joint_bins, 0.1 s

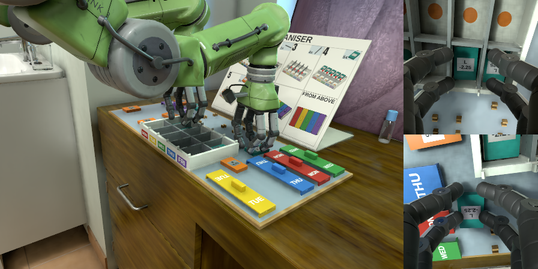R joints -8 10 29 64 133 130 57, 547 -136 34, 0 0 -100, 11 99 0, 12, tips 19 -14 147, 18 14 146, -18 17 148, -18 -17 148. L joints -22 -11 64 49 50 -132 -16, 470 37 63, -5 -1 -100, -7 100 0, 35, tips 18 25 147, 18 -26 147, -18 -26 146, -18 26 146. Torso joints 698. Base. Camera 81 -541 309, 57 73 -39, 80 -60 4

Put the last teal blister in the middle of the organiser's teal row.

127 125 136 130 120 140 121 25 128 128 128 128 128 128 128 127 128 128 128 128 138 139 125 118 122 134 149 58 128 128 128 128 129 128 128 130 128 128 126 128 128 128 128 128
